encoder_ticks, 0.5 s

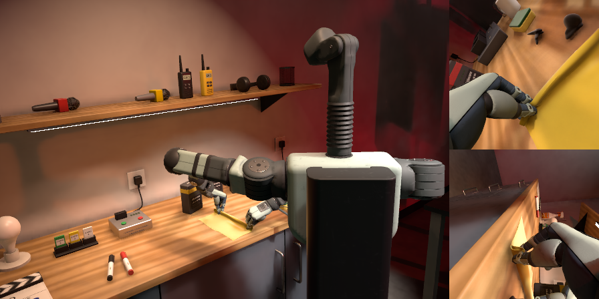R joints 79 -10 74 73 20 -15 -146, 361 284 875, 23 51 -83, -72 67 21, 0, tips 11 35 106, 13 46 106, 6 38 53, -8 36 47. L joints 113 72 43 83 31 -27 -111, 493 425 876, 0 0 -100, -73 68 0, 0, tips 11 -33 106, 17 -43 106, 3 -42 106, -11 -38 103. Torso joints 744. Camera -874 138 1514, 95 18 -25, 17 -98 -6
2950,1932,2893,2882,2274,1873,384,0,11,35,106,13,46,106,6,38,53,-8,36,47,3330,2871,2538,2996,2398,1743,782,0,11,-33,106,17,-43,106,3,-42,106,-11,-38,103,744

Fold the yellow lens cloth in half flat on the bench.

2949,1952,2902,2880,2286,1855,368,12,13,21,105,12,57,105,6,38,60,-8,34,54,3316,2844,2546,2989,2384,1747,806,20,13,-21,104,18,-56,107,3,-55,104,-11,-55,102,745
